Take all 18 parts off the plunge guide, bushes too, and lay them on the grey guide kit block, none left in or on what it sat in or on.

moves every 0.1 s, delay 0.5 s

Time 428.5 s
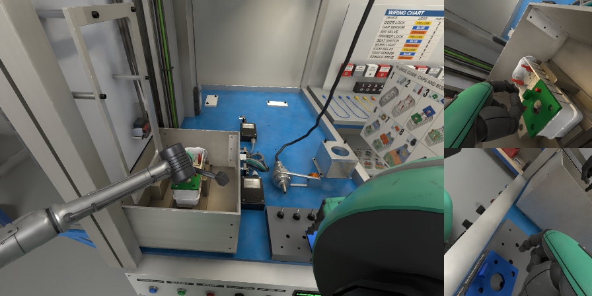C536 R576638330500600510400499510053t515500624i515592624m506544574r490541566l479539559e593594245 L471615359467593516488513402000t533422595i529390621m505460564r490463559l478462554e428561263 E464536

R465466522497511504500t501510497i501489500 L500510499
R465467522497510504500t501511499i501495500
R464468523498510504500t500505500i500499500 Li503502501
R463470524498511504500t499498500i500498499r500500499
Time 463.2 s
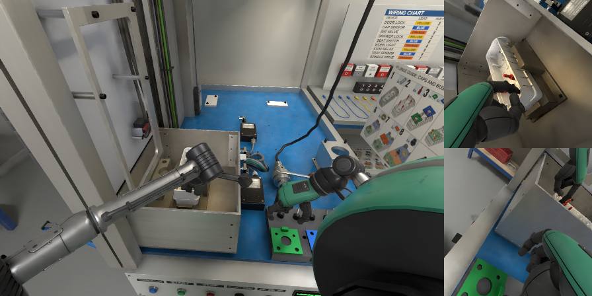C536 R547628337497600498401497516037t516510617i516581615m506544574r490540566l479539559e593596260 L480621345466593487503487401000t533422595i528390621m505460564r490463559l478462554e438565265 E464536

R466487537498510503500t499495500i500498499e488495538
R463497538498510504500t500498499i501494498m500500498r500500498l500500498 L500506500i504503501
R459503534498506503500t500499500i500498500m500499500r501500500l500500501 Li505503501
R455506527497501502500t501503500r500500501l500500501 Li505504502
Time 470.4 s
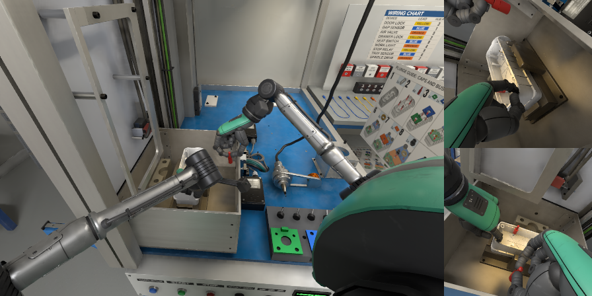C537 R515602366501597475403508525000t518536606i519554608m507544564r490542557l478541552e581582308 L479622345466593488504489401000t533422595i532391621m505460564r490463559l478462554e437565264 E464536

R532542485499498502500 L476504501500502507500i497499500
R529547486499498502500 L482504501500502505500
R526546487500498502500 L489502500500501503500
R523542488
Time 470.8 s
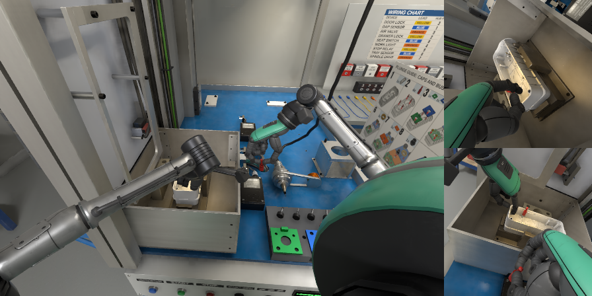C536 R536605358499597475403506525000t518536606i519554608m507545563r490543556l478542551e592586293 L475614345462592488501488401000t533422595i533392622m505460564r490463559l478462554e433561265 E464536

R519536490500499501500
R514530492500499501500 L500500500
R509524495
R505520497
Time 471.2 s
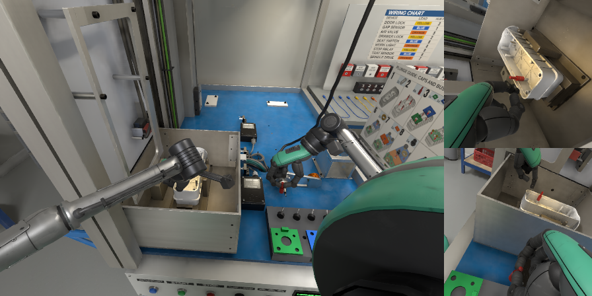C536 R550623350496597474403502522000t518536606i519554608m507545563r490543556l478542551e593592280 L466616345454588490499488401000t533422595i529390622m505460564r490463559l478462554e429561264 E464536

R502518499
R501517500
R500516500
R500516499
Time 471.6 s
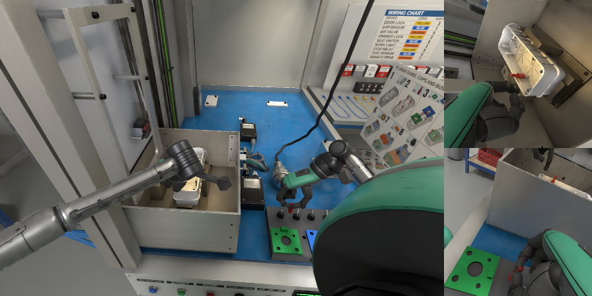C536 R557638346494597474402500521000t518536606i519554608m507545563r490543556l478542551e592594275 L465616345453588490499488401000t533422595i529390622m505460564r490463559l478462554e429561264 E464536

R500511500
R500505500
hold
hold
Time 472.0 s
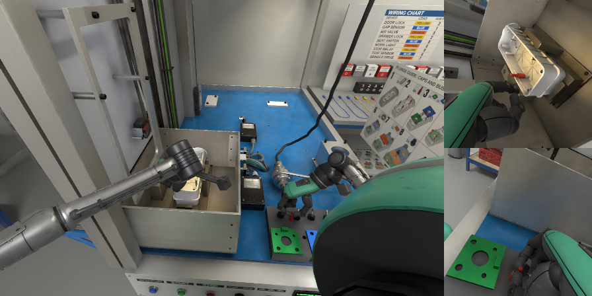C536 R558646346495597474402500521000t518536606i519554608m507545563r490543556l478542551e591595275 L465616345453588490499488401000t533422595i529390622m505460564r490463559l478462554e429561264 E464536

hold
Rt500503499i500496498
R499499499t500502499i500497498m500499502r500499501l500499501
R499499498m500499503r500499502l501499502 L499500499
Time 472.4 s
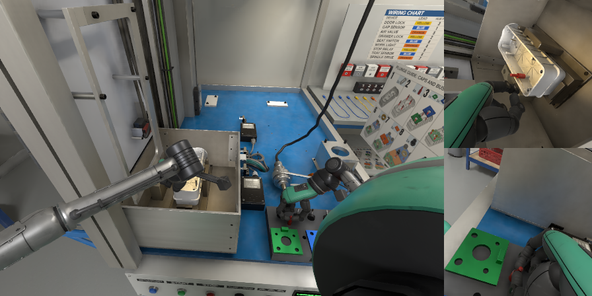C536 R558650346495597475402500521000t518536606i519554608m507545563r490543556l478542551e591596275 L465616345453588490499488401000t533422595i529390622m505460564r490463559l478462554e429561264 E464536

Rm500499503r500499503
Rm500500503l501499502
hold
hold
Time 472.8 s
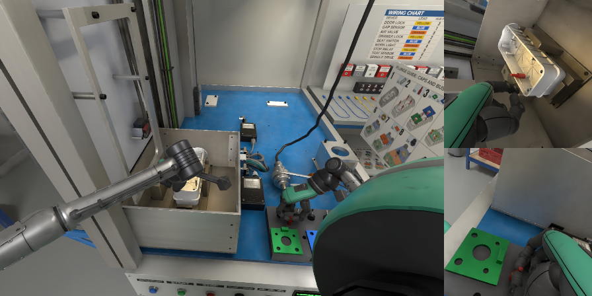C536 R558650346495597475402500521000t518536606i519554608m507545563r490543556l478542551e591596274 L465616345453588490499488401000t533422595i529390622m505460564r490463559l478462554e429561264 E464536

R500499500t500501500i500498500 L501506500500501501500
R500498500t500500501i500499500m500500499l500500499 L501511500
R500497500t500499500i500501500 L501512500
R500496500t500498499i500502499 L500510501
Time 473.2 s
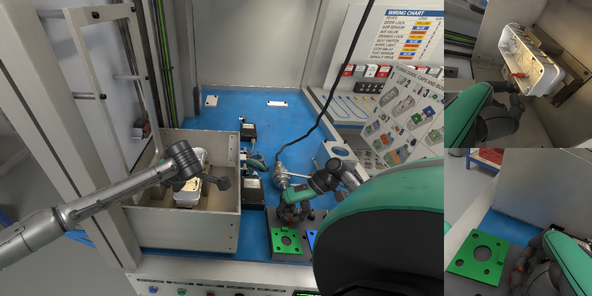C536 R558650345495597475402500521000t518536606i519554608m507544567r490542560l479540554e591596274 L465616345453588490499488401000t533422595i529390622m505460564r490463559l478462554e429561264 E464536

R500490500t500497500i500503499 L500509500
R499481500t500497500i499503500 L500509500
R496469502500501501500t500494501i499509500m500500502r500500502l500500502 L499508499e503510498
R491461505501503501500t500496500m500499505r500498503l500500503 L498510499e503512497
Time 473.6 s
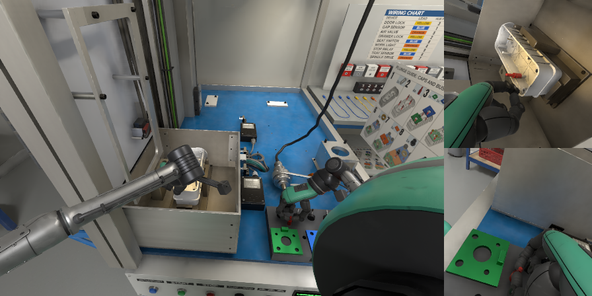C536 R558649346495597475402500521000t518535607i519554609m507544567r490542560l479540553e591596274 L465620345452587490499488401000t533422595i529390622m505460564r490463559l478462554e430563263 E464536

R482457510502505501500t500498500r500498503l500500503 L497510500i502500500e504508499
R475456514502507501500m500500505r500499503l500500503 L497509500497499501500
R472456516503508501500
R471458516503508501500r500500502l500500502 Li504501500
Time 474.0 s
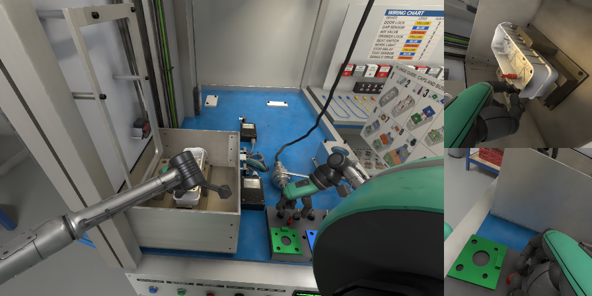C536 R557641346494597475402500521006t518531606i518559608m507544567r490542560l479540554e592595275 L466622346453588491498489401000t533422595i527390621m505460564r490463559l478462554e430565263 E464536

R468461518504509501500r500500502
R464466520504509502500 Li505502500
R458477522504509502500
R454488523503508501500l501499501 Li506502501
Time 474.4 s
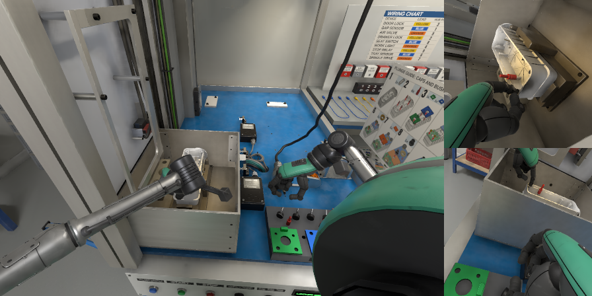C536 R547622351491598480405497531010t518529606i518565608m507543573r490540564l478540558e592594278 L466623346453588493498491400000t533422595i525389621m505460564r490463559l478462554e431567263 E464536

R450495521502507501500 Li506503501
R448499518500506501500
R446502514497505501500e474502526 Li507503501
R446504511495504502500 Li507504502
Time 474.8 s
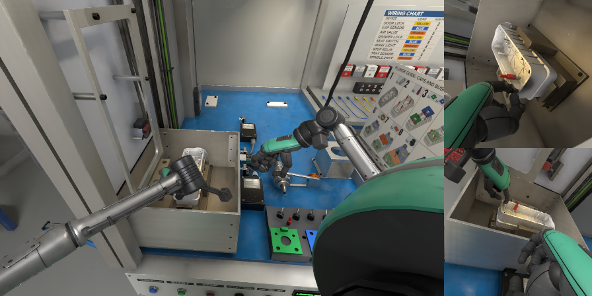C536 R532608360487598487410494543010t518529606i518565608m507544574r490540566l478540559e589592287 L466623346452588493499491400000t533422595i526389620m505460564r490463559l478462554e431567263 E464536

R446508511493503502500
R447512513491502502500
R450517514491502502500 Li507504501
R454521512492503502500
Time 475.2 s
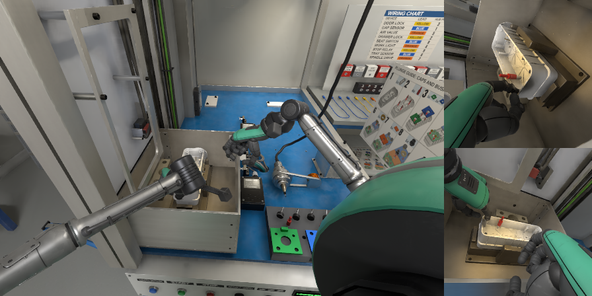C536 R510606368486598487414494551010t518529606i518565608m507544574r490540566l479539560e581591299 L466623346452588493499491400000t533422595i527389621m505460564r490463559l478462554e431567263 E464536

R462522504495502501500
R470521497498501501500
R480517494
R487513494
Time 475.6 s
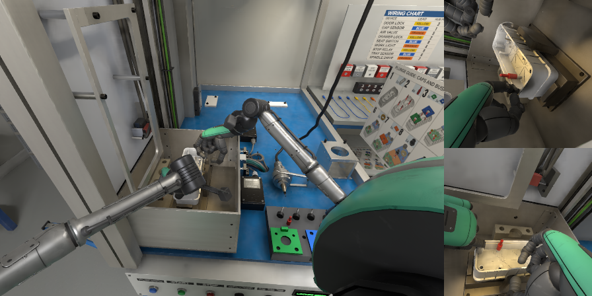C536 R488610372483595476416499554010t518529606i518565608m507544574r490540566l479539560e565591310 L466623346452588493499491400000t533422595i528390622m505460564r490463559l478462554e431567263 E464536

R494508497
hold
R500501501
hold
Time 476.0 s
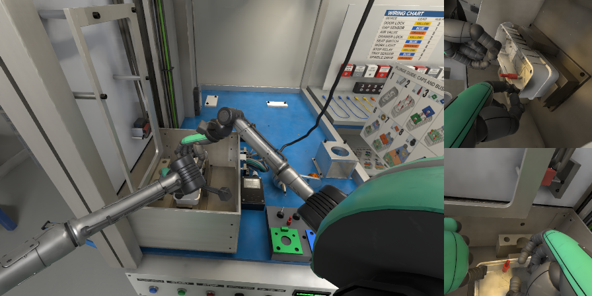C536 R474618372481594471417500556010t518529606i518565608m507544574r490540566l479539560e555593311 L466623346452588493499492400000t533422595i529390621m505460564r490463559l478462554e431567263 E464536

hold
hold
R500501503
hold
R499501502
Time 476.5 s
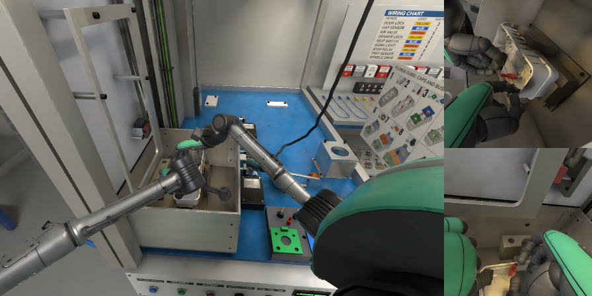C536 R473620371480594472417500556010t518529606i518565608m507544574r490540566l479539560e555594310 L466623346452588493499492400000t533422595i529390621m505460564r490463559l478462554e431567263 E464536

hold
Li507504500
hold
R498503502 Li507504501
R493508503
R491512503
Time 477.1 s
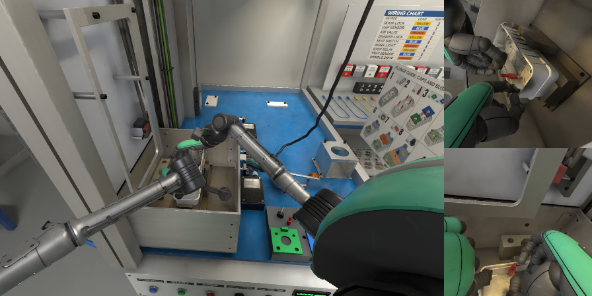C536 R473620371480594472417500556010t518529606i518565608m507544574r490540566l479539560e554594310 L466623346452588493499492400000t533422595i529390621m505460564r490463559l478462554e431567263 E464536

R492513503500500499500
R494512502 Li506505501
R496510502
R498508502
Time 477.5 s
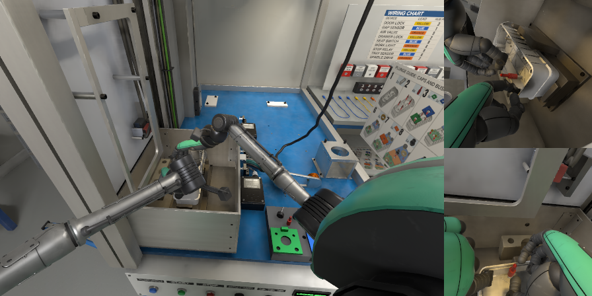C536 R471622372480594472417500556010t518529606i518565608m507544574r490540566l479539560e553594310 L466623346452588493499492400000t533422595i529390621m505460564r490463559l478462554e431567263 E464536

Li506505502
R500502501 Li506506502
Li506505502
hold
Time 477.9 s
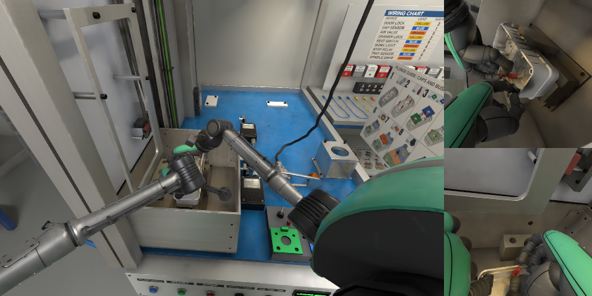C536 R469627372481594472417501556010t518529606i518565608m507544574r490540566l479539560e551595310 L466623346452588493499492400000t533422595i529390621m505460564r490463559l478462554e431567263 E464536

Rt500505500i501495500
hold
Ri500495500
Rt500502500i500495500
Ri500495500
